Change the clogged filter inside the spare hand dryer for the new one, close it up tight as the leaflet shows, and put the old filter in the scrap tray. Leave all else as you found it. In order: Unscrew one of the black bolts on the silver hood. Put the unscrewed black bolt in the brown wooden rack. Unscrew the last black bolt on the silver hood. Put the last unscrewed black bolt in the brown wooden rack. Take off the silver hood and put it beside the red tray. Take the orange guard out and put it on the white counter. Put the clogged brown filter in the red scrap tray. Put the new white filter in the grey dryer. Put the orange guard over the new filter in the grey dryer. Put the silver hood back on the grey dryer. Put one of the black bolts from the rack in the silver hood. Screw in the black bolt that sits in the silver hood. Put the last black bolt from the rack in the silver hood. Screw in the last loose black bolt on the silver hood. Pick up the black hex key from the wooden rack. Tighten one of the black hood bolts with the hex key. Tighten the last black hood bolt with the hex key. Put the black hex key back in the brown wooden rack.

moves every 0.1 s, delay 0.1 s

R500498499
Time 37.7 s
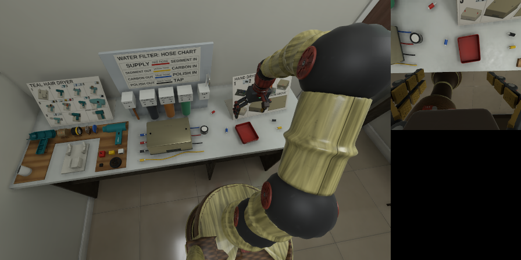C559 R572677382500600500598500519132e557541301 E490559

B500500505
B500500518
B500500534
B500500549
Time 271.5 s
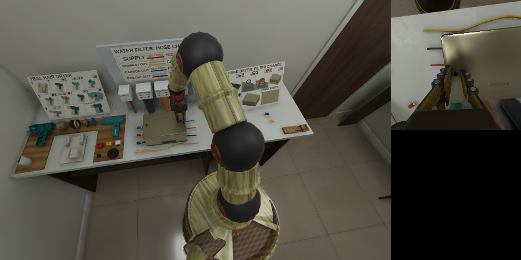C559 R480718400501600500401501484020e507565340 E468559

R501498499
hold
hold
hold
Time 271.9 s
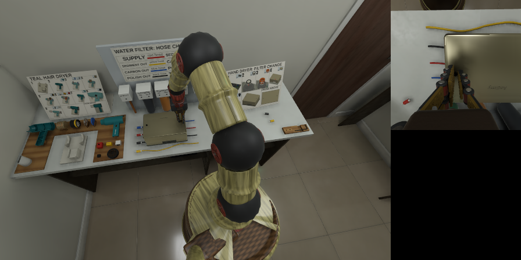C559 R480718400501600500402501480007e507565340 E468559

hold
R501498499500523500500
R501498500500546501500
R502498500500555501500
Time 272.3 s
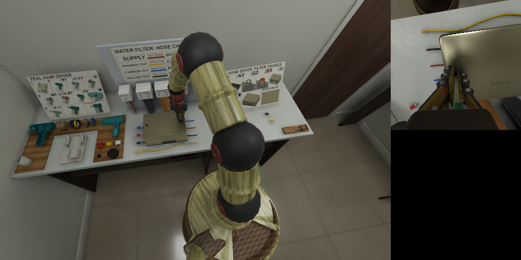C559 R480718400501600500400501493006e507565340 E468559

R502497500500555500500
R502497500500556500500
R502497500500556500500
R502497500500556500500
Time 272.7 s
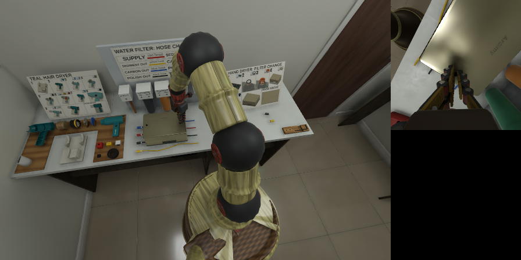C559 R481718400500600500427500569006e508565340 E468559

R502497500500556500500
R502497499500556500500
R502497499500555500500
R503497499500555500500
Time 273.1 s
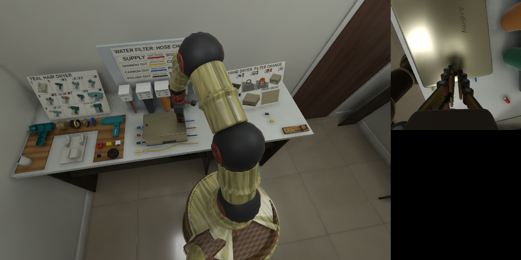C559 R481718400500600500513500599006e508565340 E468559

R503497499500556500500
R503497498500556500500
R503497498500556500500
R502497498500556500500
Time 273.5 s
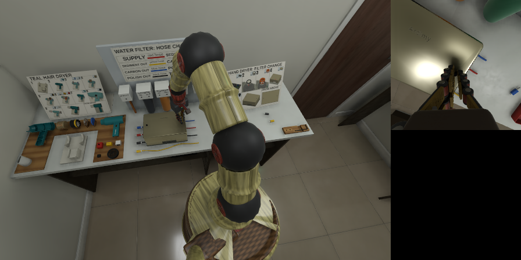C559 R481718400499600500582500557006e508565340 E468559

R502497498500556500500
R502497498500556500500
R502497498500556500500
R502497498500556500500
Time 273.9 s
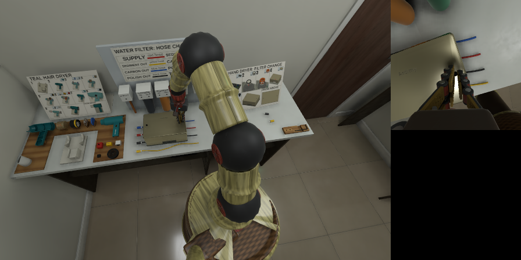C559 R481718399500600501599500488006e508565340 E468559

R502497498500555500500
R502497498500555500500
R501497498500556500500
R501496498500556500500
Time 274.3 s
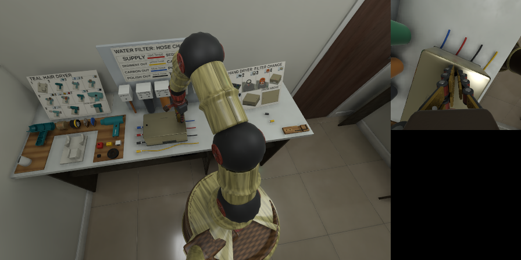C559 R481718399500600501558501418006e508565339 E468559

R501496498500556500500
R501497498500556500500
R501497499500556500500
R501496499500556500500
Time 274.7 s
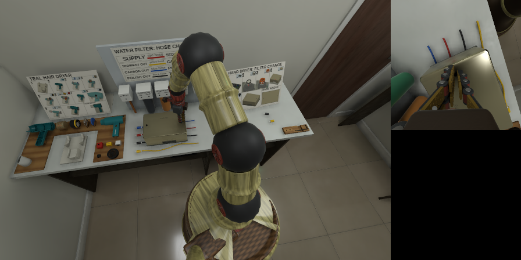C559 R480718399501600501468501405006e508565339 E468559

R501496499500552500514
R502496499500532500500
R502496499500512500500
hold
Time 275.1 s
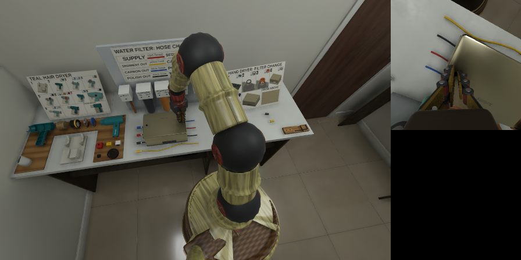C559 R480718399501600500421501439006e508565339 E468559

hold
hold
R500500500500496500500
R500499500500476500500
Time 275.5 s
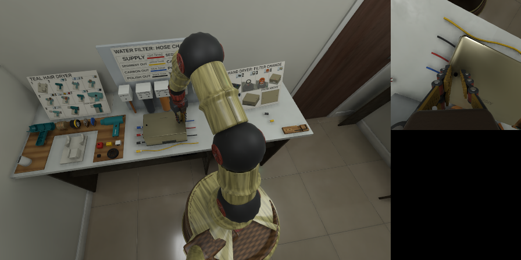C559 R480718400501600500420501440020e507565340 E468559

R501499499500456500500
R501498498500446500500
R501498497500444500500
R501498499500444500500
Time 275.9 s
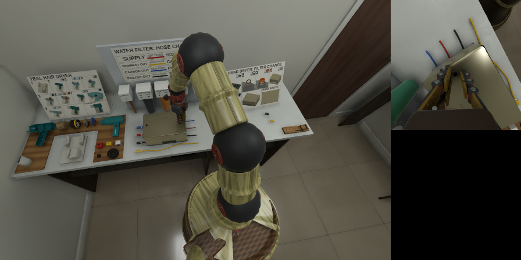C559 R480718399500600501472501404020e508565340 E468559

R502499499500444500500
R502499500500444500500
R501499500500444500500
R501498500500445500500
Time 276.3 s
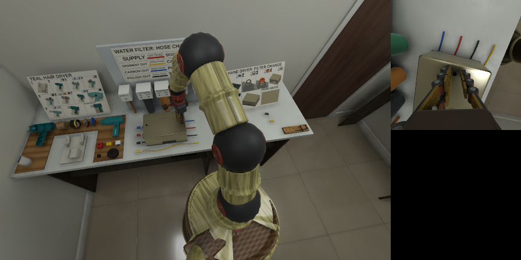C559 R481718399500600501553501415020e508565340 E468559

R501498500500445500500
R501498500500444500500
R501499499500444500500
R501499500500444500500
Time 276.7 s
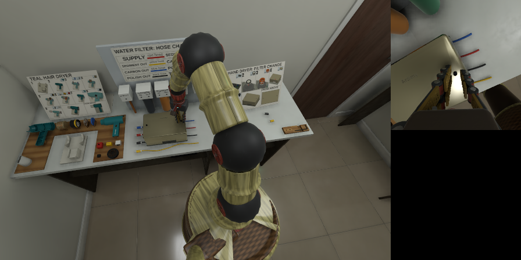C559 R481718400500600501598501482020e508565340 E468559

R501499500500444500500
R501498500500444500500
R501498500500444500500
R501498500500444500500
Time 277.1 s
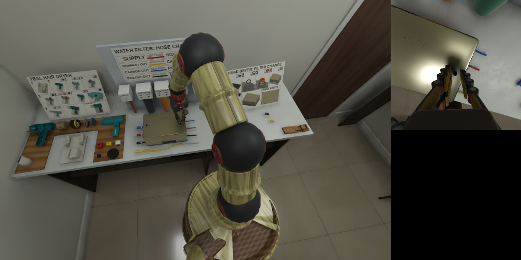C559 R481718400499600500579501561020e508565340 E468559

R500498500500444500500
R500498499501445500500
R500498499501445500500
R501499499500444500500
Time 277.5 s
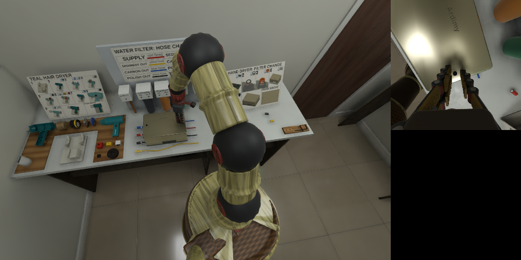C559 R481718400500600500509500600020e508565340 E468559

R500498500500444500500
R500499499500444500500
R500498499500444500500
R501499498500444500500
